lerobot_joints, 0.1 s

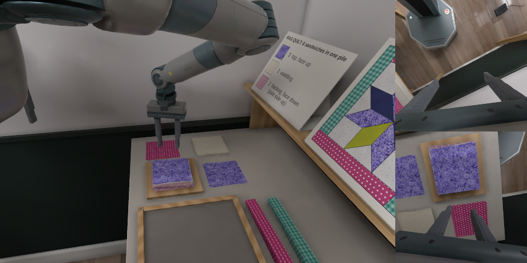R joints 74 36 -112 96 -108 61 -114, 563 -214 65, 0 0 -100, -3 100 0, 54. L joints 26 43 -34 128 56 -115 55, 443 277 193, 0 0 -100, 0 100 0, 128. Torso joints 854. Base. Camera -222 -438 598, 85 13 -51, 15 -99 1
{"right_j1.pos": 74.2, "right_j2.pos": 36.1, "right_j3.pos": -112.3, "right_j4.pos": 95.7, "right_j5.pos": -108.3, "right_j6.pos": 60.6, "right_j7.pos": -114.4, "right_grip.pos": 42, "left_j1.pos": 25.8, "left_j2.pos": 42.7, "left_j3.pos": -33.8, "left_j4.pos": 128.1, "left_j5.pos": 55.8, "left_j6.pos": -115.2, "left_j7.pos": 54.8, "left_grip.pos": 100, "t1.pos": 854.4, "forward.pos": 0.0, "left.pos": 0.0, "turn_left.pos": 0.0}

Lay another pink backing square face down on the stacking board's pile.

{"right_j1.pos": 74.1, "right_j2.pos": 32.5, "right_j3.pos": -112.5, "right_j4.pos": 88.6, "right_j5.pos": -104.9, "right_j6.pos": 59.3, "right_j7.pos": -129.1, "right_grip.pos": 42, "left_j1.pos": 25.8, "left_j2.pos": 42.7, "left_j3.pos": -33.8, "left_j4.pos": 128.0, "left_j5.pos": 55.8, "left_j6.pos": -115.1, "left_j7.pos": 54.8, "left_grip.pos": 100, "t1.pos": 854.4, "forward.pos": 0.0, "left.pos": 0.0, "turn_left.pos": 0.0}
